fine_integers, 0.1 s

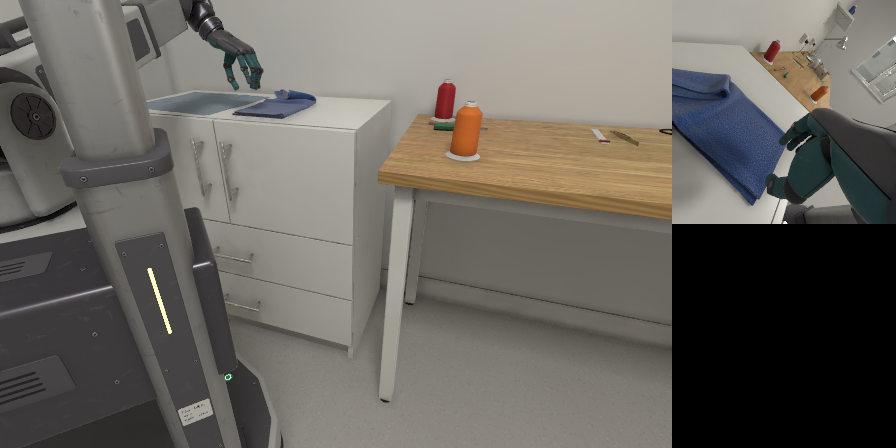R 474 -437 881, -4 -5 -100, -62 -78 6, 46, tips 15 17 122, 21 78 123, 4 78 123, -13 78 119, -28 80 107. Camera -556 -218 1013, 79 -37 -49, -43 -90 -1
47399,-43731,88091,29132,-10128,-395,4599,1532,1721,12191,2097,7793,12311,412,7848,12284,-1251,7837,11902,-2790,8010,10678

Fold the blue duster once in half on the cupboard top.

47760,-44717,88249,29513,-8767,-383,4591,1533,1732,12192,2094,7773,12310,434,7814,12265,-1249,7841,11898,-2793,8032,10711
